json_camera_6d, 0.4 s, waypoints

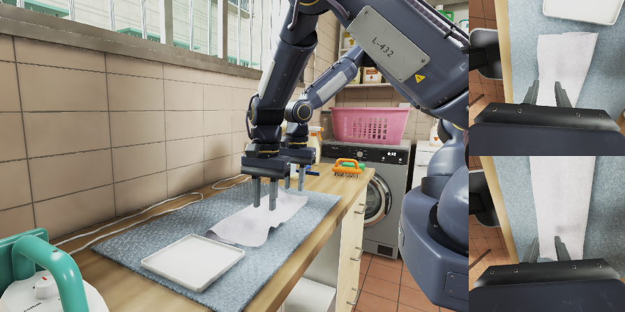R 182 91 862, -1 99 17, -85 -10 51, 31. L 74 117 698, 0 98 17, -86 -9 51, 31. Base. Camera 305, 1 -99 -17
{"right": {"position": [0.182, 0.091, 0.862], "rotation": [-0.520, 0.141, -0.842, -0.854, -0.098, 0.511], "gripper": 0.031}, "left": {"position": [0.074, 0.117, 0.698], "rotation": [-0.515, 0.148, -0.845, -0.857, -0.091, 0.506], "gripper": 0.031}, "base": [0.000, 0.000, 0.000]}

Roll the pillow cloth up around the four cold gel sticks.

{"right": {"position": [0.115, 0.084, 0.879], "rotation": [-0.520, 0.141, -0.842, -0.854, -0.094, 0.511], "gripper": 0.093}, "left": {"position": [0.027, 0.106, 0.746], "rotation": [-0.514, 0.149, -0.845, -0.858, -0.094, 0.506], "gripper": 0.090}, "base": [0.000, 0.000, 0.000]}
